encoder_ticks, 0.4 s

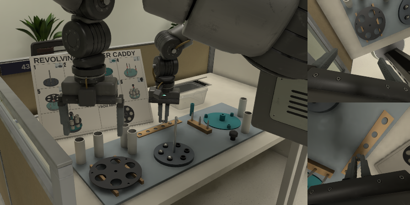R joints 87 5 -126 65 -56 12 24, 597 -129 793, 0 0 -100, 77 64 0, 11. L joints 113 37 -126 122 -62 5 125, 451 270 955, 0 0 -100, -71 -71 0, 110. Torso joints 752. Base. Camera -41 581 1268, 64 -66 -39, -71 -70 3
3038,2109,619,2786,1415,2180,2324,11,3334,2465,617,3431,1339,2105,3475,110,752,0,0,2048

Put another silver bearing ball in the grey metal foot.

3148,2145,676,2894,1332,2210,2356,8,3334,2465,617,3431,1340,2105,3474,110,752,0,0,2048
